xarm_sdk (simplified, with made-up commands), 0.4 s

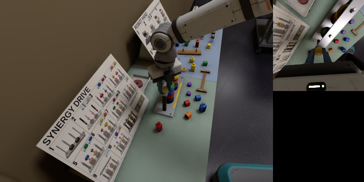R 609 -241 158, 0 0 -100, -90 -43 0, 27. Camera 621 206 638, 15 -66 -73, -99 -9 -12
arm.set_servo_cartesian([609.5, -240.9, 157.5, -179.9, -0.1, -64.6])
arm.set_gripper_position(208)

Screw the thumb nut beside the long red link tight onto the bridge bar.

arm.set_servo_cartesian([608.6, -239.2, 157.2, -180.0, -0.1, -118.8])
arm.set_gripper_position(0)
